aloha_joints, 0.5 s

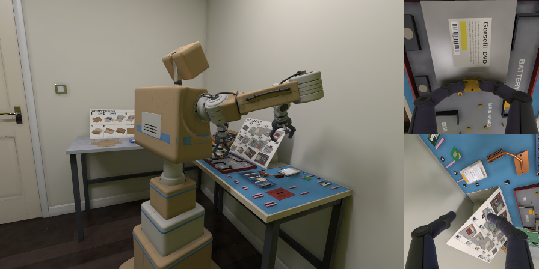R joints 126 60 -113 120 -59 -10 13, 490 -319 211, 62 16 -77, -59 74 -32, 59, tips 0 -38 146, 0 38 147. L joints 100 -7 -114 76 -67 11 -20, 403 40 22, 4 -1 -100, 97 -25 4, 24, tips 0 22 130, 0 -19 130. Torso joints 453. Base. Camera -478 -775 400, 64 74 -19, 76 -65 4
[1.740, -0.116, -1.981, 1.335, -1.170, 0.189, -0.353, 0.19, 0.000, 0.022, 0.130, 0.000, -0.019, 0.130, 2.205, 1.055, -1.981, 2.086, -1.027, -0.173, 0.226, 0.47, 0.000, -0.038, 0.146, 0.000, 0.038, 0.147, 0.453, 0.000, 0.000, 0.000]

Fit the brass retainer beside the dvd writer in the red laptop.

[1.740, -0.119, -1.980, 1.333, -1.171, 0.189, -0.351, 0.23, 0.000, 0.025, 0.130, 0.000, -0.022, 0.130, 2.205, 1.055, -1.981, 2.086, -1.027, -0.172, 0.226, 0.47, 0.000, -0.039, 0.146, 0.000, 0.038, 0.147, 0.453, 0.000, 0.000, 0.000]
